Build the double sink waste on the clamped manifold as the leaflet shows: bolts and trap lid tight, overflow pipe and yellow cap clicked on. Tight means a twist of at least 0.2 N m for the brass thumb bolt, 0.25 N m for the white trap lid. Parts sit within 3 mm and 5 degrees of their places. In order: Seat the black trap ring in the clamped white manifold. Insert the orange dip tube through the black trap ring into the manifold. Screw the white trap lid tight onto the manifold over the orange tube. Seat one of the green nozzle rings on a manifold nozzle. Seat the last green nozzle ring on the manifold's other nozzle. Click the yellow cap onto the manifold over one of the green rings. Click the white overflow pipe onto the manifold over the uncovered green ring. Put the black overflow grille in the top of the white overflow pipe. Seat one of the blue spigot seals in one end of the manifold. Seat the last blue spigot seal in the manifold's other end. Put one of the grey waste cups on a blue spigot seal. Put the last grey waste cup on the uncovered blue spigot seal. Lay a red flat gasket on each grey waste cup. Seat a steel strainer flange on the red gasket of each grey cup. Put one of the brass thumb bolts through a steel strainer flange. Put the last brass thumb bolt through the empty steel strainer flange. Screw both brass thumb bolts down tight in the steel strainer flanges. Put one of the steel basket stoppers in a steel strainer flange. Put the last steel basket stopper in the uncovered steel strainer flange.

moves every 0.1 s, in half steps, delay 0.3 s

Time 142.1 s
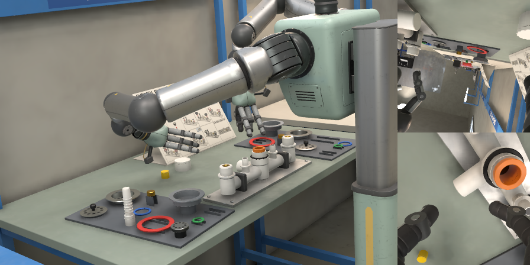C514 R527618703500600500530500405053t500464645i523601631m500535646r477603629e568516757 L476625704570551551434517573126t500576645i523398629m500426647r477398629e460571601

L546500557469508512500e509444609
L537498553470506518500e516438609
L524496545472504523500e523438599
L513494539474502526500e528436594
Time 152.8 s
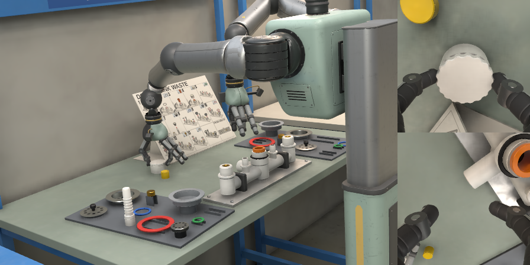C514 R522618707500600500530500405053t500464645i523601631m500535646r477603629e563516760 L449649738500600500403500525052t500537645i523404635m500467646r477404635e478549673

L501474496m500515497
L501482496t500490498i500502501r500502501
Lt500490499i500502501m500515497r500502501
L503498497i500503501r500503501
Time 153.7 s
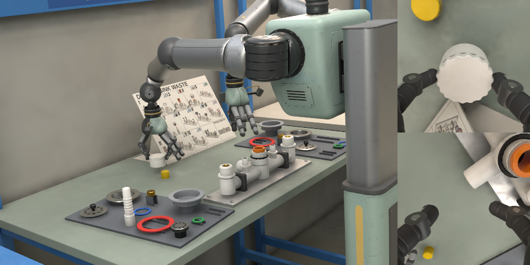C514 R522618707500600500530500405053t500464645i523601631m500535646r477603629e563516760 L449644738500600500403500525053t500537645i523415642m500467646r477415642e477546672

R555504567
R561504576
R563504577e591504546
R565502576e596504541
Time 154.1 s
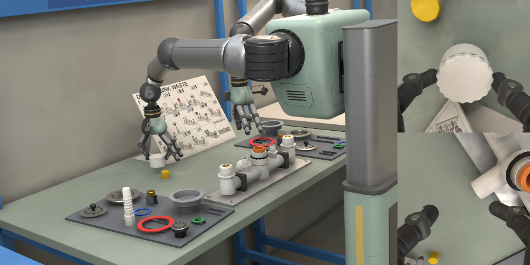C514 R529618716500600500530500405053t500464645i523601631m500535646r477603629e575517769 L449644738500600500403500525053t500537645i523419644m500467646r477419644e477546672

R567502576e602510536
R571502577e610514531
R571502577e610518522
R566502574
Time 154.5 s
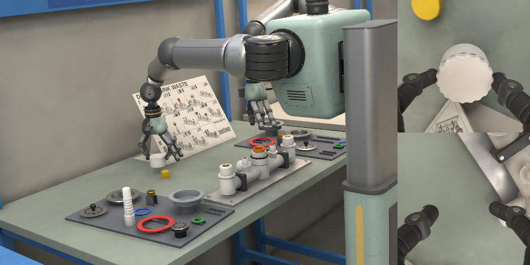C514 R543619733500600500530500405053t500464645i523601631m500535646r477603629e597519779 L449643738500600500403500525053t500537645i523420645m500467646r477420645e477546672

R557504567
R541506552
R526504533
R512502514
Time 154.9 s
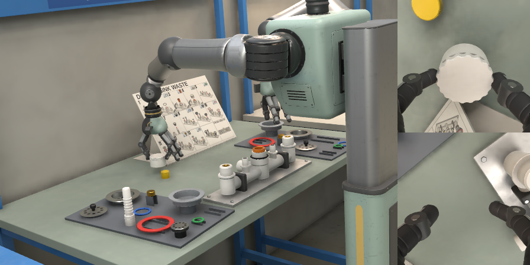C514 R558620750500600499530500405053t500464645i523601631m500535646r477603629e621524782 L449643738500600500403500525053t500537645i523420645m500467646r477420645e477546672

R503500503
R501498498
hold
hold
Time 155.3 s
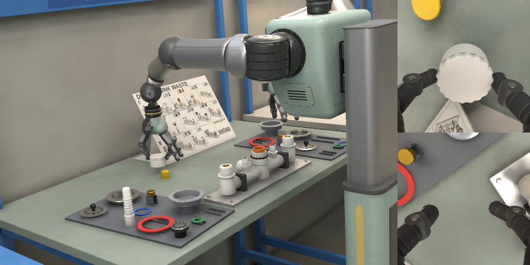C514 R563621757500600500530500405053t500464645i523601631m500535646r477603629e627526782 L449644738500600500403500525053t500537645i523420645m500467646r477420645e477546672

hold
R499498496
R497498495
R497498495
hold
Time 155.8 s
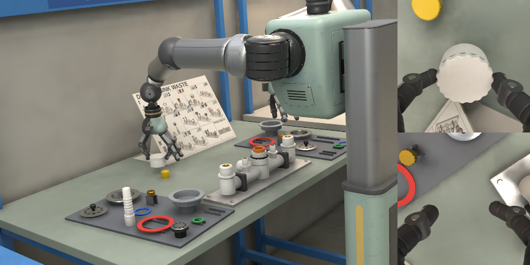C514 R563621757500600500530500405053t500464645i523601631m500535646r477603629e627526782 L449644738500600500403500525053t500537645i523420645m500467646r477420645e477546672

hold
hold
L511482491500494500500
L524466484500488500500
L544458471500476500500
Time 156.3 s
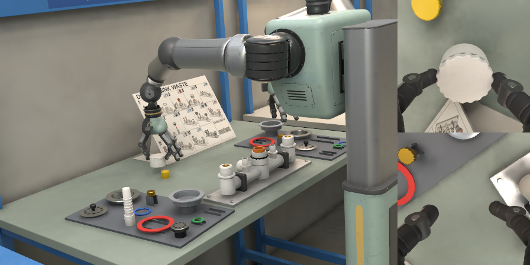C514 R562621757500600500530500405053t500464645i523601631m500535646r477603629e626526782 L449644738500600500403500525053t500537645i523420645m500467646r477420645e477546672

L564456461500466500500
L578456454500460500500e467460450
L586462450500456500500e477454458
L590466450501454498500e485458466
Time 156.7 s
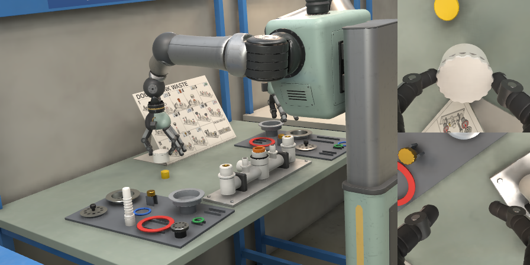C514 R562621757500600500530500405053t500464645i523601631m500535646r477603629e626526782 L456637734500600500401500512053t500537645i523420645m500467646r477420645e470539663

L590468450499454498500t500491499m500513498e490466472
L590468450499454498500e497464480
L590468451499452498500e500468485
L588468451499452498500e505466491
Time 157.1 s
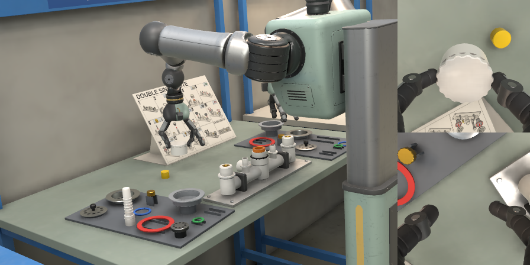C514 R562621757500600500530500405053t500464645i523601631m500535646r477603629e626526782 L475629724499600501402499479053t500537645i523420645m500467646r477420645e465529654

L588470449499452498500e506470493
L589474447500452500500e507480498
L590476450500450500500e513472504
L588480451499452498500e517474511
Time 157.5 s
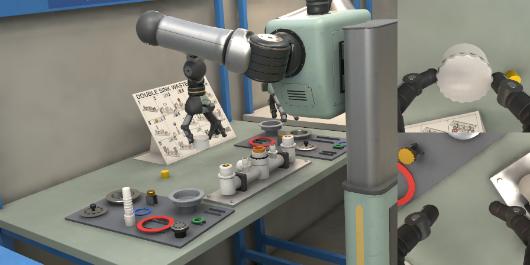C514 R562621757500600500530500405053t500464645i523601631m500535646r477603629e626526782 L494622714499600500416500446053t500537645i523420645m500466647r477420645e466522651

L588482451499452498500e514484515
L588482449499450498500t500492499m500512498
L590482450500450500500
L586490450500454500500
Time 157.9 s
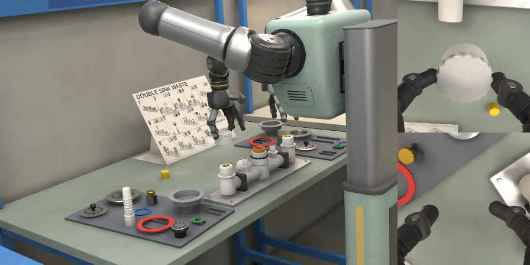C514 R562621757500600500530500405053t500464645i523601631m500535646r477603629e626526782 L514618703499600500440500420053t500537645i523420645m500466647r477420645e469517653

L576500456500458500500
L551514469499472498500
L524524482499486498500e509516519
L509518492
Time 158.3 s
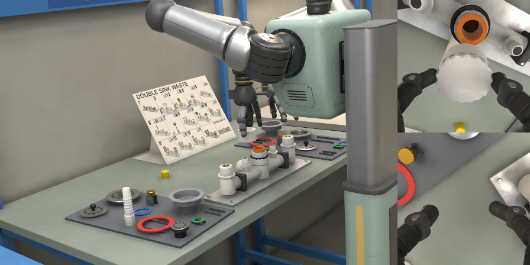C514 R562621757500600500530500405053t500464645i523601631m500535646r477603629e626526782 L532615693499600500472500404053t500537645i523420645m500466647r477420645e474517661

L501506496
hold
hold
hold
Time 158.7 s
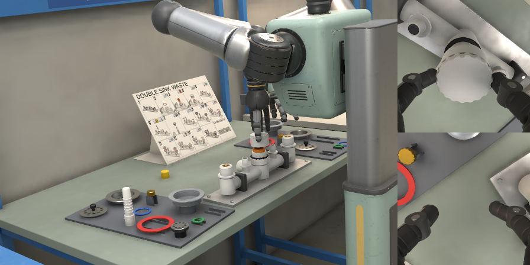C514 R562621757500600500530500405053t500464645i523601631m500535646r477603629e626526783 L537619690500600500482500402053t500537645i523420645m500466647r477420645e476519664

hold
L499498498
L496500499
hold
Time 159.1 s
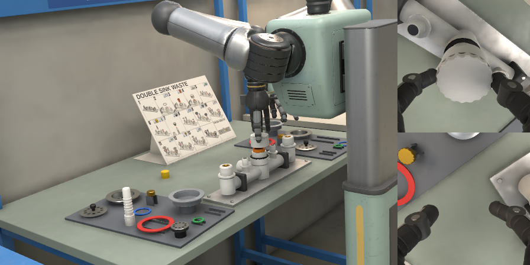C514 R562621757500600500530500405053t500464645i523601631m500535646r477603629e626526782 L538619690500600500482500402053t500537645i523420645m500466647r477420645e476519664

hold
L501498496
hold
L501500498
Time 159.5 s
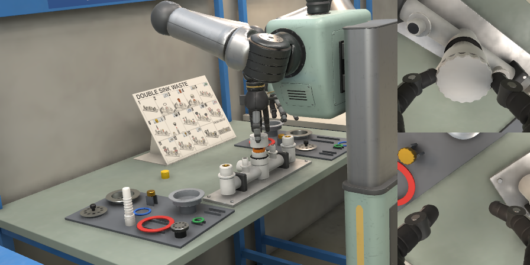C514 R562621757500600500530500405053t500464645i523601631m500535646r477603629e626526783 L537619690500600500482500402053t500537645i523420645m500466647r477420645e475519663

L498504499
L496506499
L496504499
L497506497
L499512496
L499516496
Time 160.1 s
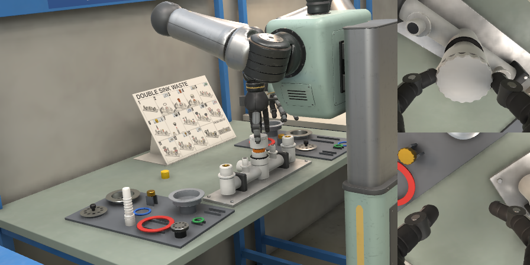C514 R562621757500600500530500405053t500464645i523601631m500535646r477603629e626526783 L537620691500600500482500402053t500537645i523420645m500466647r477420645e475520664

L501520498
L500520500
L501514498
L501508498
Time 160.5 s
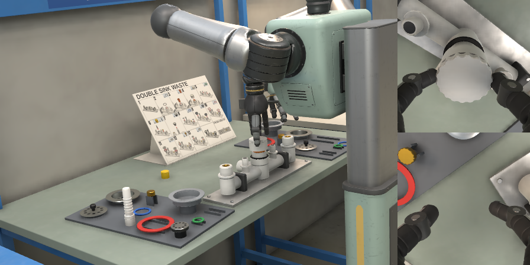C514 R562621757500600500530500405053t500464645i523601631m500535646r477603629e626526783 L536623691500600500482500402053t500537645i523420645m500466647r477420645e475523665

hold
hold
L501504498502544501500t500490498i500500499m500514497r500500499
L501504498502588501500t500488498m500516497e506490502
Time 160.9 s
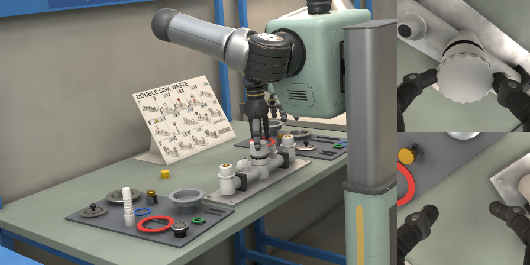C514 R562621757500600500530500405053t500464645i523601631m500535646r477603629e626526783 L536626691500600499482499402053t500537645i523420645m500467646r477420645e475524665

L499504498500610500500i500501500m500517497r500501500
L499504498500614500500i500502501r500502501
L498504499500616500500m500517496e504486499
L498504499500616500500
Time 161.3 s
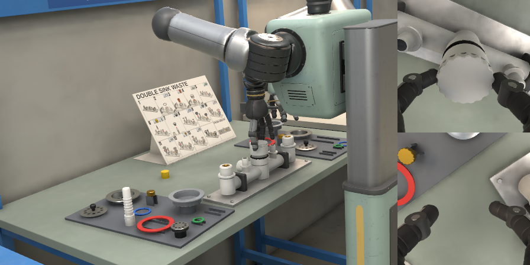C514 R562621757500600500530500405053t500464645i523601631m500535646r477603629e626526782 L537626691500600500443500418052t500537645i523420644m500467646r477420644e476522666

L498504499500616500500
L498504499500618500500e506490502
L498504501500616500500
L499502502500616500500t500488498m500519496e506482500
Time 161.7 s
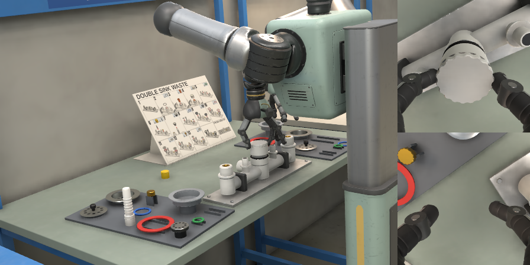C514 R562621757500600500530500405053t500464645i523601631m500535646r477603629e626526782 L537626691500600500400500491052t500537645i523422645m500467646r477422645e477520666

L500502500501616498500
L500502500501618498500
L500502500502616501500e506484500
L501502498502616501500
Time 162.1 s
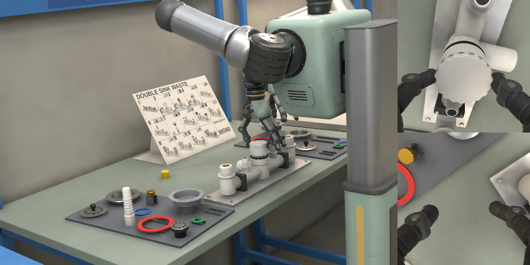C514 R562621757500600500530500405053t500464645i523601631m500535646r477603629e626526782 L536626690500600499430500571052t500536645i523422645m500466646r477422645e479516665

L501502498500618500500
L500502500500616500500e510486501
L500502500500616500500
L500502500500616500500
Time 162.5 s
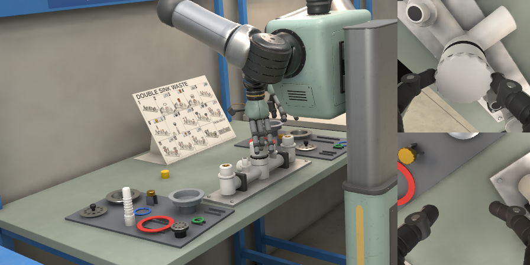C514 R562621757500600500530500405053t500464645i523601631m500535646r477603629e626526782 L536626690500600500510500600052t500535645i523422645m500465646r477422645e481513666

L500504500500614500500e510486503
L500502500500618500500
L500502500500618500500
L500502500500618500500e510486501
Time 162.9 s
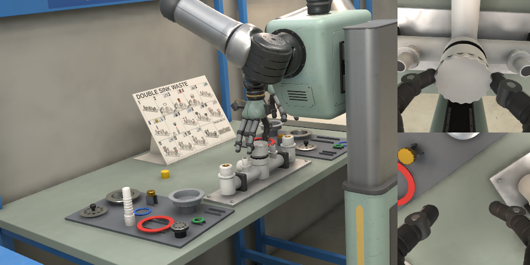C514 R562621757500600500530500405053t500464645i523601631m500535646r477603629e626526782 L536626691500600500588500548052t500535645i523422645m500465646r477422645e483509666

L500502500501618498500
L500502500501618498500e513484500
L500502500502608501500
L501502498502592501500
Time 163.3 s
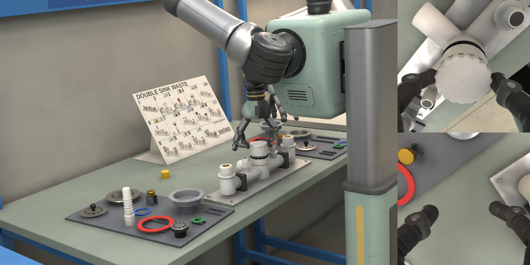C514 R562621757500600500530500405053t500464645i523601631m500535646r477603629e626526783 L536626691500600500596500473052t500536645i523422645m500466646r477422645e485506666

L501502498500556500500
L501502498500520500500
hold
hold
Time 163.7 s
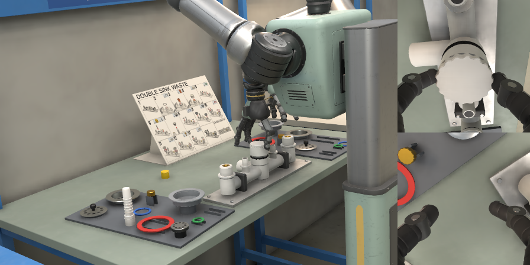C514 R562621757500600500530500405053t500464645i523601631m500535646r477603629e626526783 L536626691500600500553500416052t500537645i523422645m500467646r477422645e488503666

Lt500494499m500510498
L500500500t500501500m500501500
L501498498m500499500
L499498498500494500500
L501496498500458500500t500499500m500499500
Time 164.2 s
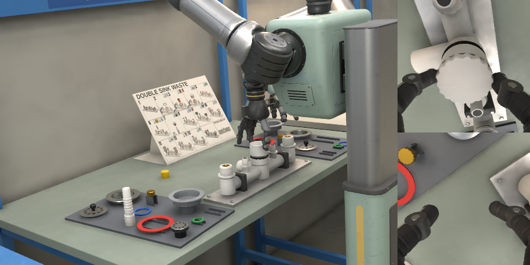C514 R562621757500600500530500405053t500464645i523601631m500535646r477603629e626526782 L536626691500600500550500414054t500538645i523422645m500467646r477422645e488503666

L501496498500418500500t500501500m500499500
L501498498502398501500t500504500i500498499m500495500r500498499e490510499
L501498498502390501500t500506500i500487493m500494500r500487493
L501498496500386500500t500506500i500486492r500486492
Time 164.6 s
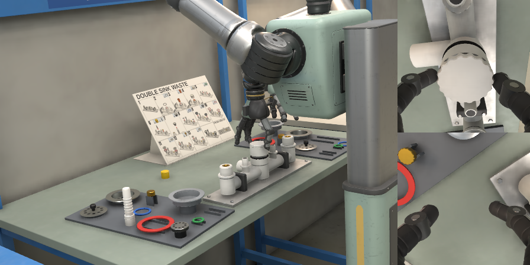C514 R562621757500600500530500405053t500464645i523601631m500535646r477603629e626526782 L536626691500600500575500434056t500539645i523422645m500465646r477422645e486505665

L501498496500388500500t500502500i500484490r500484490e488516499
L501500498500390500500i500487491r500487491
L501500498500386500500i500490492r500490492
L501498498500386500500i500494495r500494495e491512502
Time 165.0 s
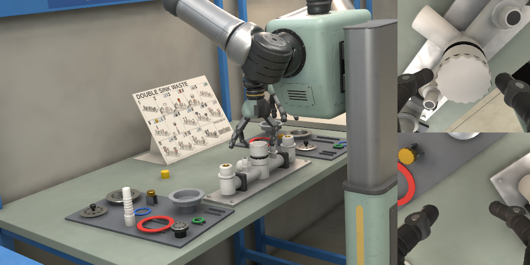C514 R562621757500600500530500405053t500464645i523601631m500535646r477603629e626526782 L536626691500600500599500511067t500544645i523409638m500460646r477409638e484507665

L501498498502388501500i500496497r500496497
L501500496500388500500
L499500496500388500500
L499498498499390502500e494512500
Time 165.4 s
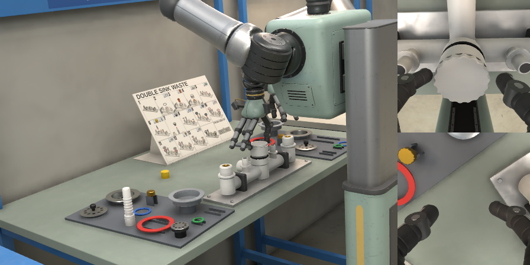C514 R562621757500600500530500405053t500464645i523601631m500535646r477603629e626526783 L536626691500600500557500582067t500544645i523398630m500459646r477398630e482510665

L501498496500390500500
L501498496500390500500
L499500496500388500500e494512500
L501500498500388500500
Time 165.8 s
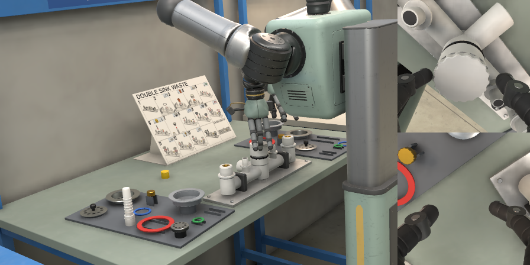C514 R562621757500600500530500405053t500464645i523601631m500535646r477603629e626526782 L536626691500600500475500597067t500544645i523397629m500459646r477397629e480514665

L501498498500388500500
L501498498500388500500
L501500496499390502500e497514503
L501500496499390502500
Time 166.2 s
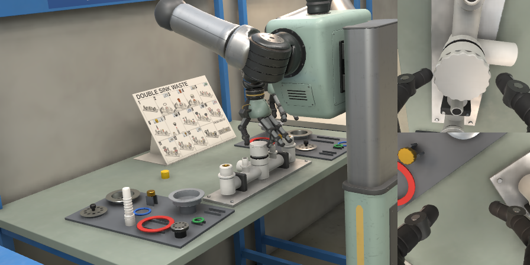C514 R562621757500600500530500405053t500464645i523601631m500535646r477603629e626526783 L536626691500600500410500544067t500544645i523397629m500459646r477397629e478517665

L501500496500390500500
L501500498502396501500e494514500
L499500498502412501500
L501500498500448500500
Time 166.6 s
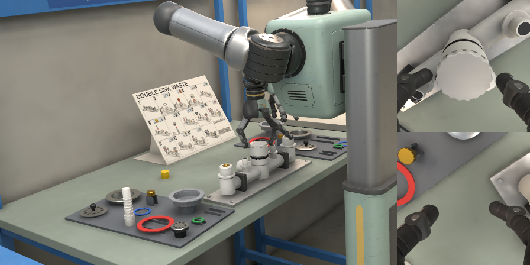C514 R562621757500600500530500405053t500464645i523601631m500535646r477603629e626526782 L537626691500600499407500462067t500544645i523397629m500459646r477397629e476521665

hold
L501498496500498500500
hold
hold
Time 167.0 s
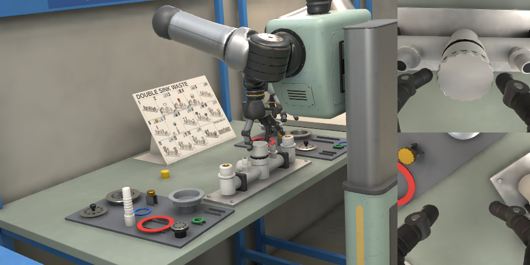C514 R562621757500600500530500405053t500464645i523601631m500535646r477603629e626526783 L536626691500600499431499428067t500544645i523397629m500459646r477397629e476523666

L501500496t500498500m500502500
Lt500495500m500505500
L501500496
L501500496502500501500t500495500m500505500
Lt500495500m500505500
L501500496500508500500t500495500
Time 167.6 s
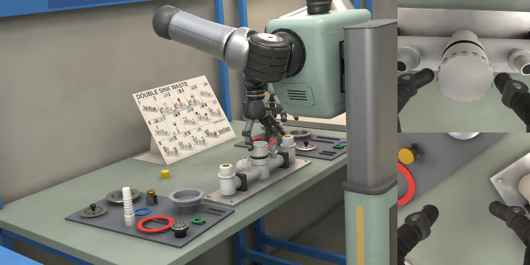C514 R562621757500600500530500405053t500464645i523601631m500535646r477603629e626526783 L537626691500600500431500428059t500540645i523397629m500463646r477397629e476523666

L501498498500542500500t500497500m500504500e502490499
L501498498500580500500t500491499i500503502m500513498r500503502
L501500496500604500500t500485497i500506505m500523494r500506505
L501502496500610500500t500483497i500506505m500524494r500506505e504488499
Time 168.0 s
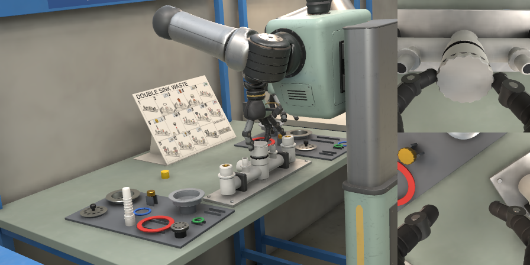C514 R562621757500600500530500405053t500464645i523601631m500535646r477603629e626526782 L537626691500600500422500438055t500538645i523397629m500465646r477397629e476522666

L499500498500612500500t500482497i500506505m500524494r500506505
L499500498500614500500t500484497i500506505m500523495r500506505
L499500498500614500500t500486497i500507505m500522495r500507505e507484498
L501500498500610500500t500487498i500507505m500520496r500507505
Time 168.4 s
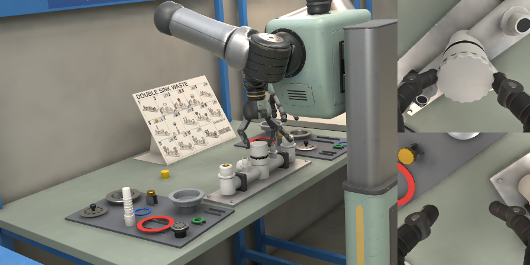C514 R562621757500600500530500405053t500464645i523601631m500535646r477603629e626526782 L537626691500600500401500513052t500537645i523404634m500467646r477404634e477519666

L501500496500612500500t500488498m500519496
L499500496500612500500t500489498i500504503m500518496r500504503
L499500498502614501500e508484500
L501500498502612501500t500490498i500501500m500517496r500501500
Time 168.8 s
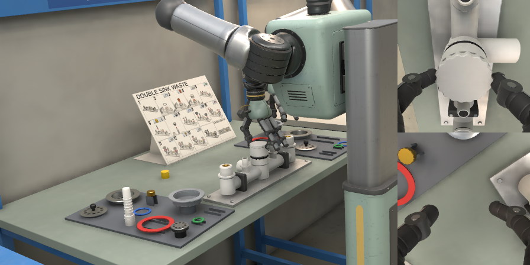C514 R562621757500600500530500405053t500464645i523601631m500535646r477603629e626526782 L537626690500600500445500584052t500536645i523411640m500466646r477411640e479516665

L501500498500612500500i500499499r500499499
L501500498500614500500e509486498
L501500498500612500500
L499500498500612500500
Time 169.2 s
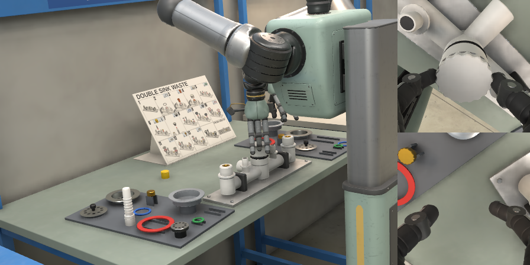C514 R562621757500600500530500405053t500464645i523601631m500535646r477603629e626526783 L537626690500600500528500596052t500536645i523415643m500466646r477415643e481513666

L499500498500610500500t500489498m500519496e508486500
L501500498502610501500
L501502498502612501500
L501500498500612500500e509486498
